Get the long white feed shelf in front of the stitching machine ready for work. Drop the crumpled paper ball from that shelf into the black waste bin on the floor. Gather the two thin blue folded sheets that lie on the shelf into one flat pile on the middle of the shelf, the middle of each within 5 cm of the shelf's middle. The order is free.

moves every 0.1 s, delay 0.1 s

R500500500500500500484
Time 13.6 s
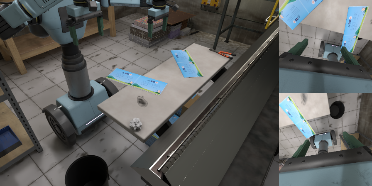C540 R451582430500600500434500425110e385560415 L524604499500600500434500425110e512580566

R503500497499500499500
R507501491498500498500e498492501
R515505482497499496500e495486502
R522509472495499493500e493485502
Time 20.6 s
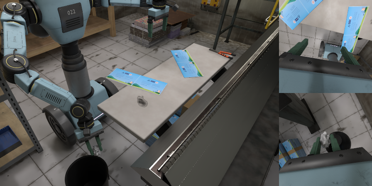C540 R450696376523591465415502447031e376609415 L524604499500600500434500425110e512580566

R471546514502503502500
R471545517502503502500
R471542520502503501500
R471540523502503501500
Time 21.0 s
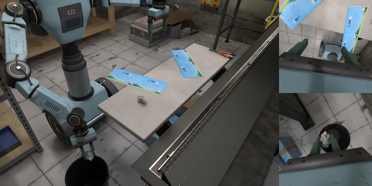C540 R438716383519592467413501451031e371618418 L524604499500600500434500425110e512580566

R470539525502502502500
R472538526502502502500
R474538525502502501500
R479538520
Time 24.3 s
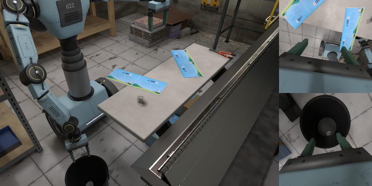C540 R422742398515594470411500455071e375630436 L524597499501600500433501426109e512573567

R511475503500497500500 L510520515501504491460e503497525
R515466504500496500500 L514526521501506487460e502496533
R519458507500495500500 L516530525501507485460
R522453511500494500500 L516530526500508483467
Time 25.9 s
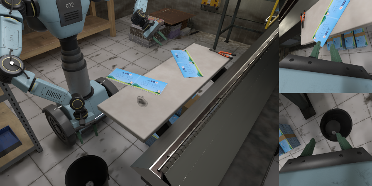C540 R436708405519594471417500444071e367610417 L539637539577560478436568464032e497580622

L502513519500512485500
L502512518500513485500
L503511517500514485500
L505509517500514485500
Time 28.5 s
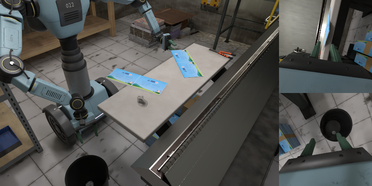C540 R436708405519594471417500444071e367610417 L562654554545500411500600500032e497593618

L510500478
L509500480
L506499488
L503499494
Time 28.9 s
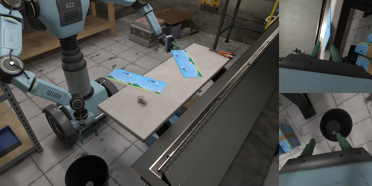C540 R436708405519594471417500444071e367610417 L565654546545500411500600500032e498595614

hold
hold
L500500500500500500467
hold
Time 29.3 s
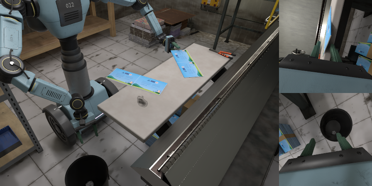C540 R436708405519594471417500444071e367610417 L566654546545500411500600500023e499595614

hold
hold
hold
hold
L498496499
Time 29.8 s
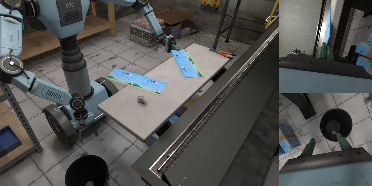C540 R436708405519594471417500444071e367610417 L566654546545500411500600500001e499595614

L496492496500499500500
L492487490500495500500
L485485482500492500500
L478484476499490500500
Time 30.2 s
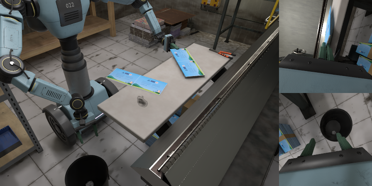C540 R436708405519594471417500444071e367610418 L562649541551500414500600501001e497591618

L474485471499487500500e499494506
L471488467499486500500e502499499
L467491464500485500500
L467494464500484499500
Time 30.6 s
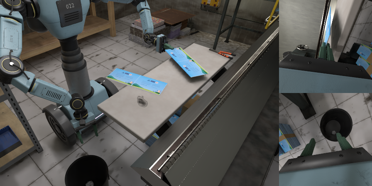C540 R436708405519594471417500444071e367610417 L550644527568500426500600499001e498591619

L469498464500484500500
L470501464500484500500
L471503465500485500500e506532458
L471504467500485500500e502533453
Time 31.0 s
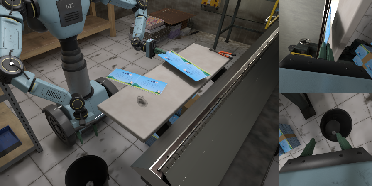C540 R436708405519594471417500444071e367610417 L537644512583500444500600500001e500603605

L470506469500485500500e497535451
L471511473500488499500
L475515477500491499500
L483515483500494500500
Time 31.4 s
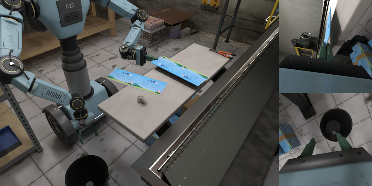C540 R436708405519594471417500444071e367610417 L525648500592500461500600500001e497617586

L489515489
L496511495
L499507499
hold
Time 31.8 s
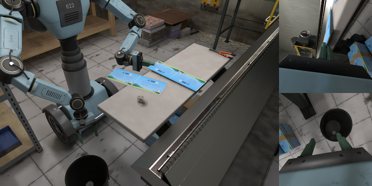C540 R436708405519594471417500444071e367610417 L522653497593500463500600500001e495621581

L500501500
hold
hold
L500499500500500500532
hold
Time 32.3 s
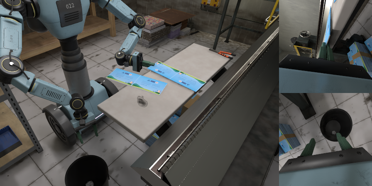C540 R436708405519594471417500444071e367610417 L522653497593500463500600500011e495621581

hold
hold
hold
hold
L494501501
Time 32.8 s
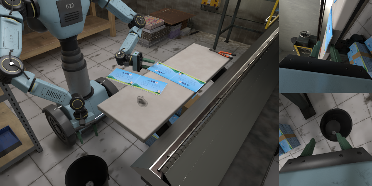C540 R436708405519594471417500444071e367610417 L522653497593500463500600500033e495621581

L485501502500501500500
L471501503500505500500e497503502
L460501504500508500500e496504505
L451501502500512500500e495506506
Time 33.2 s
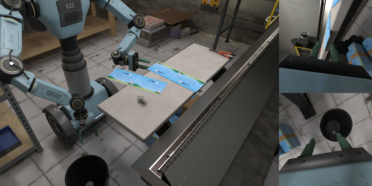C540 R436708405519594471417500444071e367610417 L511653498590500457500600500033e493622582

L446501498500515500500e494506505
L444500496500517499500e494506503
L443500495500518499500e494507500
L443500493499518500500e493508497
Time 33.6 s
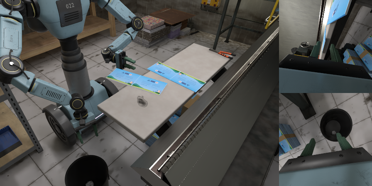C540 R436708405519594471417500444071e367610417 L487654497577500437500600501033e491625583

L444500491499518500500e492509494
L447500488500517500500e492509491
L454500487500515500500e493508488
L467500489500511500500
